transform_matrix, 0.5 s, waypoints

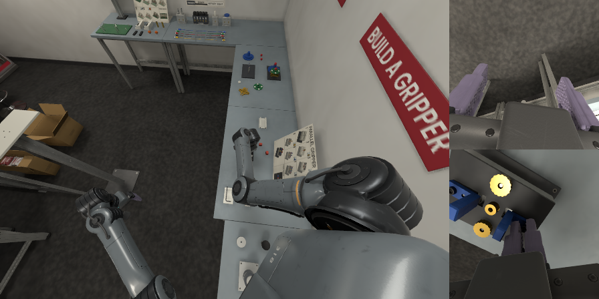R 369 -485 971, 7 -10 -99, -95 31 -10, 8. L 588 174 1117, 0 0 -100, 0 -100 0, 94. Base. Camera 200 -49 1851, 29 -35 -89, -77 -64 0
right matrix: -0.315 -0.946 0.074 0.369 -0.946 0.306 -0.104 -0.485 0.076 -0.103 -0.992 0.971; gripper: 0.008
left matrix: 1.000 0.000 0.001 0.588 0.000 -1.000 0.001 0.174 0.001 -0.001 -1.000 1.117; gripper: 0.094
base: 0.000 0.000 0.000

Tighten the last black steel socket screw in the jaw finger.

right matrix: -0.991 -0.111 0.072 0.368 -0.119 0.987 -0.108 -0.487 -0.059 -0.116 -0.991 0.971; gripper: 0.000
left matrix: 1.000 0.000 0.000 0.587 0.000 -1.000 0.000 0.174 0.000 0.000 -1.000 1.116
